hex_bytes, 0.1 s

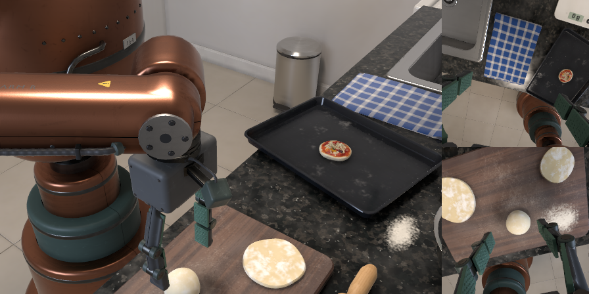R -56 496 437, 0 100 1, -60 1 -80, 80. L 391 265 968, 0 100 0, -60 0 -80, 138. Camera 585, 0 59 81, 100 1 0

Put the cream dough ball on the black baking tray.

80580982B8008008006B3800800800800800800000
